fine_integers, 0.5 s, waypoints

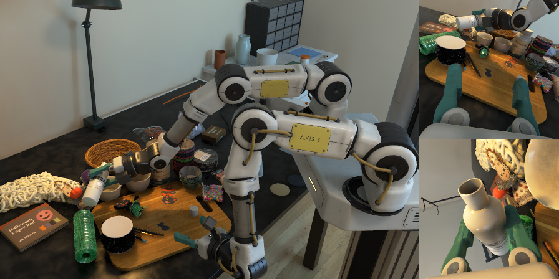R 718 -154 873, 93 11 -34, -32 -17 -93, 40. L 447 76 883, 63 -77 -14, -78 -63 0, 72. Camera 485 818 1598, -8 -85 -52, -100 8 4
71795,-15411,87346,-16361,12703,-10392,3995,44700,7636,88341,18249,-8638,15866,7200

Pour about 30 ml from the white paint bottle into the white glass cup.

72291,-15710,86298,-13807,14675,-8341,3031,44693,7635,88348,18245,-8637,15869,7200
